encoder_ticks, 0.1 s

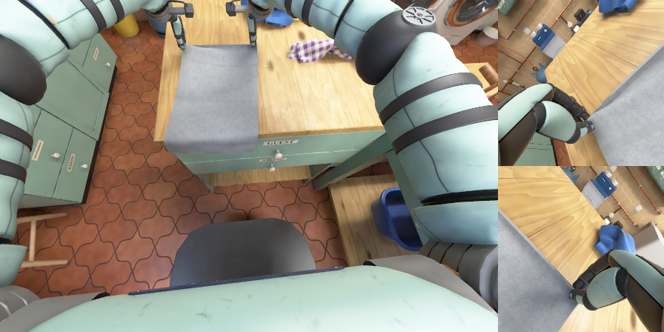R joints 102 29 -76 46 90 -73 64, 749 -80 857, -7 -1 -100, 100 0 -7, 0, tips 12 34 103, 14 48 105, 3 46 104. L joints 100 39 -77 54 91 -72 62, 747 139 857, -7 0 -100, -100 0 7, 0, tips 15 -35 103, 17 -48 105, 3 -47 105. Torso joints 140. Base. Head -6 54. Camera 200 -7 1219, 34 -6 -94, -10 -100 3
3211,2379,1182,2571,3068,1213,2782,0,12,34,103,14,48,105,3,46,104,3187,2487,1173,2659,3085,1234,2757,0,15,-35,103,17,-48,105,3,-47,105,140,0,0,2048,1983,2666

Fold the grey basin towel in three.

3211,2379,1182,2571,3068,1213,2782,0,16,55,93,16,33,98,4,41,102,3187,2487,1173,2659,3085,1234,2757,0,16,-54,94,16,-31,98,4,-39,101,140,0,0,2048,1983,2666
